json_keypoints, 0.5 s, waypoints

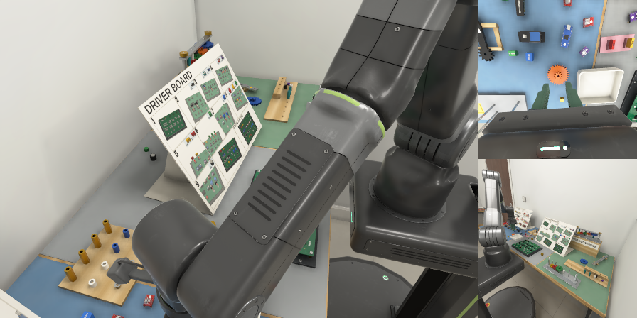R 412 426 882, 0 0 -100, 10 -100 0, 33. Camera 305 602 1372, 20 -76 -62, -97 -26 1
{"arm": {"points": [411.5, 426.9, 1002.1, 409.0, 452.5, 881.9, 414.0, 400.2, 882.2]}}

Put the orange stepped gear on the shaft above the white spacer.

{"arm": {"points": [412.0, 426.0, 993.4, 409.6, 451.9, 873.4, 414.6, 399.6, 873.5]}}
